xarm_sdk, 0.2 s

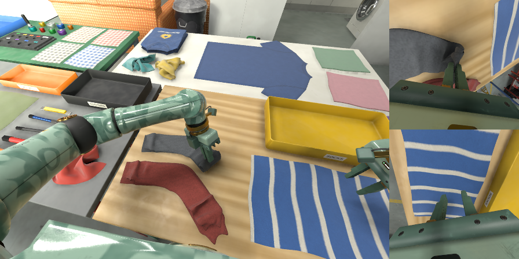R 354 -375 981, 0 0 -100, 95 31 0, 33. L 408 13 895, -25 -33 -91, -55 -72 42, 6. Base. Head 10 52. Camera 127 13 1406, 61 11 -79, 17 -99 0
right.set_servo_cartesian([353.7, -374.8, 981.4, 179.9, 0.1, 108.0])
right.set_gripper_position(255)
left.set_servo_cartesian([408.3, 13.1, 895.4, 155.2, 0.0, -37.1])
left.set_gripper_position(45)
base.move(0.0, 0.0, 0.0)
head.move(9.9, 52.0)

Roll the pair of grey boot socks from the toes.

right.set_servo_cartesian([353.8, -374.8, 981.1, 180.0, 0.2, 108.0])
left.set_servo_cartesian([414.3, 20.9, 893.4, 148.9, -0.2, -37.1])
left.set_gripper_position(36)
base.move(0.2, 0.0, 0.0)
